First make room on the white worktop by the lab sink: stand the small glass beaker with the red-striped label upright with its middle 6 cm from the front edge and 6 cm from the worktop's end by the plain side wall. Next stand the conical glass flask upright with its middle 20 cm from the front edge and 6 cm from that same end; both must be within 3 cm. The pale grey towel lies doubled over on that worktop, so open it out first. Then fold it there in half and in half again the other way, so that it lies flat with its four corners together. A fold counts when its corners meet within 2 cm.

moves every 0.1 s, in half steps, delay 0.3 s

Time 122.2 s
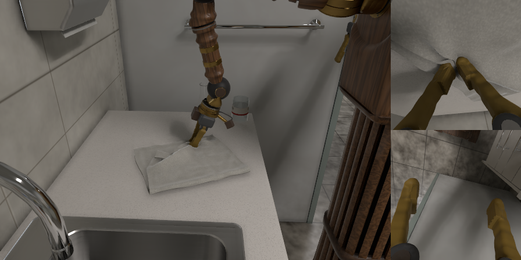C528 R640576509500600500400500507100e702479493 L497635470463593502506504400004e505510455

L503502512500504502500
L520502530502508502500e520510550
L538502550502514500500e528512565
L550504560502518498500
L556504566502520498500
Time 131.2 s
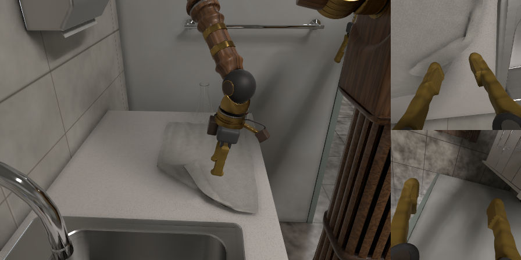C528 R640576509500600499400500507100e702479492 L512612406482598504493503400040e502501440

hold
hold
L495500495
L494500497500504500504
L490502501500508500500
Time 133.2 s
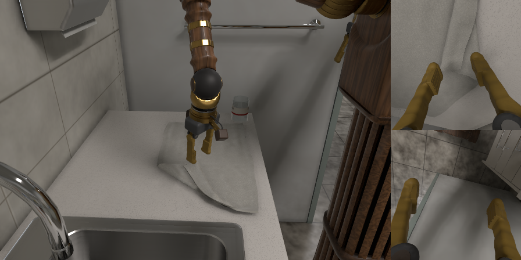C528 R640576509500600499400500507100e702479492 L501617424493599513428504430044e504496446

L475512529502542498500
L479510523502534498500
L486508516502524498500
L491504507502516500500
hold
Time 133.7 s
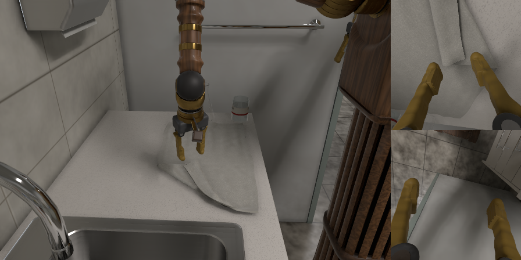C528 R640576509500600500400500507100e702479493 L495620431500599515410506458044e504496446

hold
L500500498500500500500
hold
hold
L500514498499496504490
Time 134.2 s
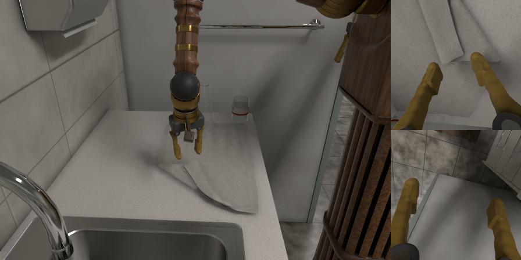C528 R640576509500600499400500507100e702479493 L494621433502599515406507466044e504497446

L500530498497492510500
L502544500496488513500
L502548498496488513500
L500546498
L498538496
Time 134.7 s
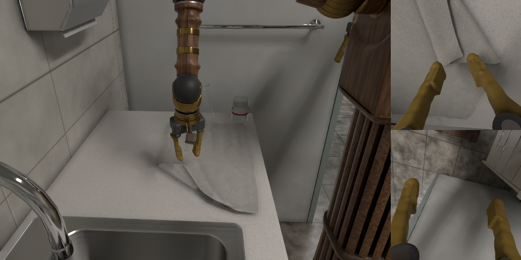C528 R640576509500600499400500507100e702479493 L494624433498599514407504464034e503498445

L498524496
hold
L496504497
hold
hold
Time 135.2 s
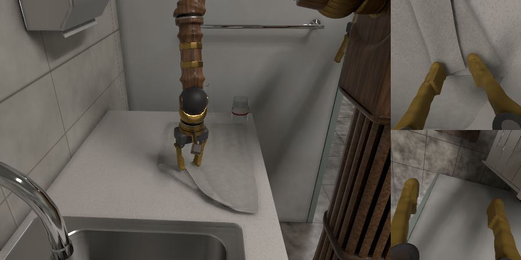C528 R640576509500600499400500507100e702479493 L494632434494599512409499460034e502504442

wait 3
L496500497
L496504497
L496506497
L495508495
L495508495
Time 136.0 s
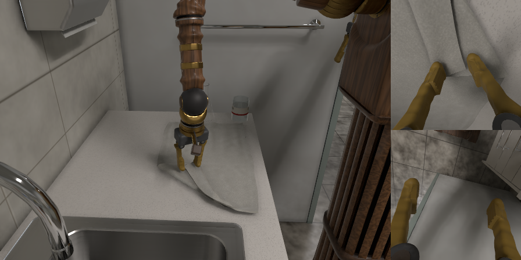C528 R640576509500600499400500507100e702479493 L494632434493599512408499460034e502505442

L495508495
L495508495
L495508495
L496508497
L494508497
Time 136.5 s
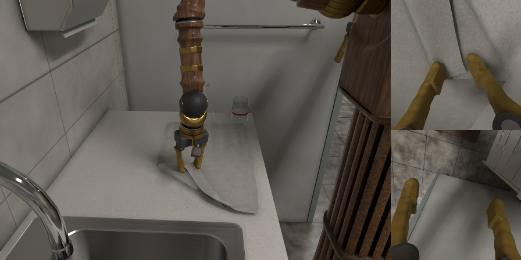C528 R640576509500600499400500507100e702479493 L494634434493599513408499460034e501507441

R501500496 L498498496
L496496497
hold
hold
hold
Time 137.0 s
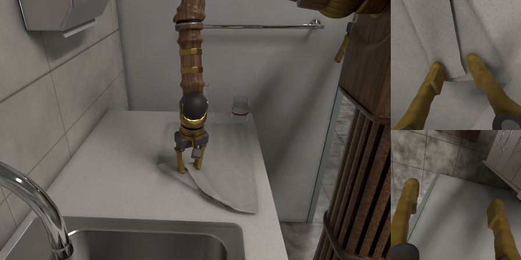C528 R640576509500600500400500507100e702479493 L495635434494599513408499460034e501507440

hold
L498500498500500498500
L504502500501500496490
L506502501501500496500
L508502501502500498490
L508502501502500500490
L506502501500500500490
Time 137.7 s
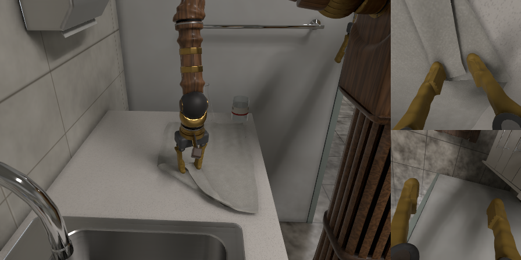C528 R640576509500600499400500507100e702479493 L495634434495599512408500460034e501507440

L504502500500500500492
L502502500500500500493
hold
L498500496
L495492495
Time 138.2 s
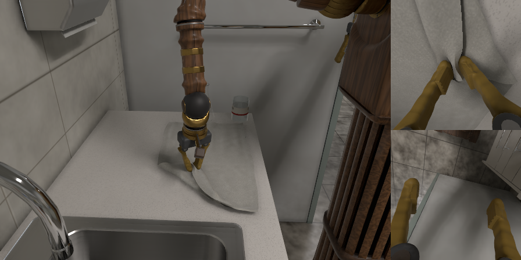C528 R640576509500600499400500507100e702479493 L497635435496599513409501460010e501507440

L493482493
L488468485500500500490
L486460482
R499498494 L486466484
hold
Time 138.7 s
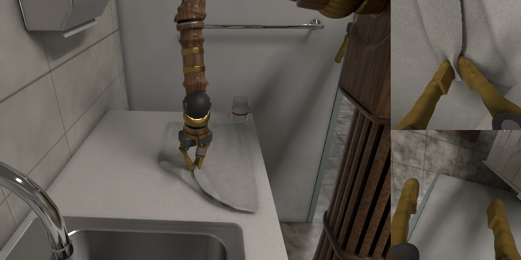C528 R640576509500600499400500507100e702479493 L498634435496599513409502460006e501506441

hold
hold
hold
hold
hold
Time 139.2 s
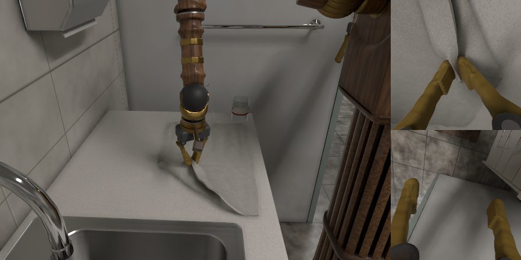C528 R640576509500600499400500507100e702479493 L496629433496599513408502460004e502502443

hold
L498500496
hold
hold
hold
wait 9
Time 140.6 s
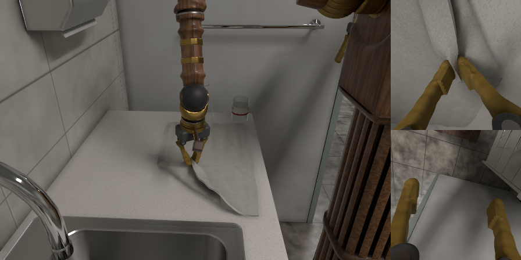C528 R640576509500600499400500507100e702479493 L496629433496599513408502460004e502502443

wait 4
L486484488500494500500
L475468477500486502500
L461458463500474502500
R500498496 L452458452498466502500
L443470443498458502500
L440484441500456502500
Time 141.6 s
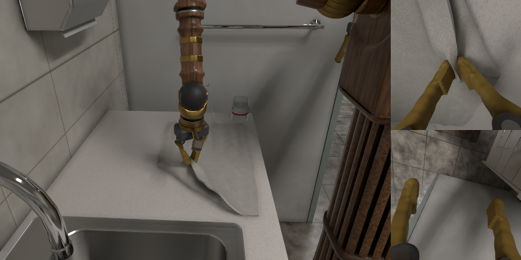C528 R640576509500600499400500507100e702479493 L494627432495599513410501457004e502501444

L445500444500454500500
L450510452500452500500
L457518459500452500500
L459524463500452502500
L466524468500458502500
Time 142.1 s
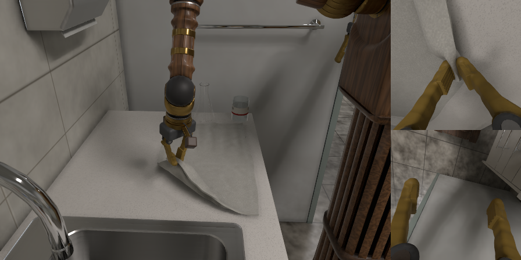C528 R640576509500600499400500507100e702479493 L484621422491599511425500434004e502501443

L471522473500466502500
L482514482500478500500
L491508489500488500500
L495502495
hold
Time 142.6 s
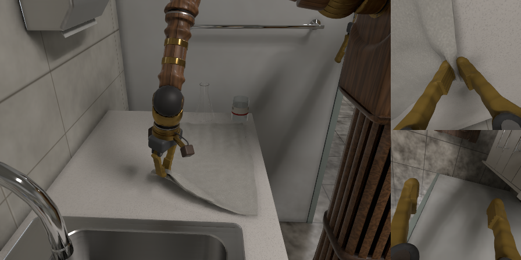C528 R640576509500600499400500507100e702479493 L477625415489599508446500416004e501507439

hold
hold
hold
hold
L502502498
hold
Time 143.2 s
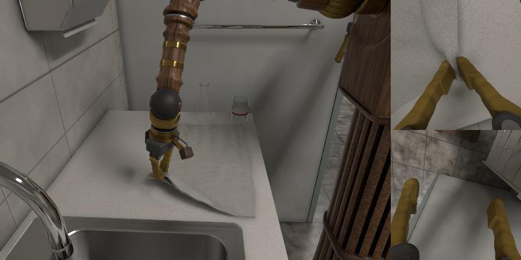C528 R640576509500600499400500507100e702479493 L475627414488599507453500412004e501508438

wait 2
L495512495493488505500
L493524489485478508500
L490532487479472509500
L488532483479472509500
L488524485485480506500
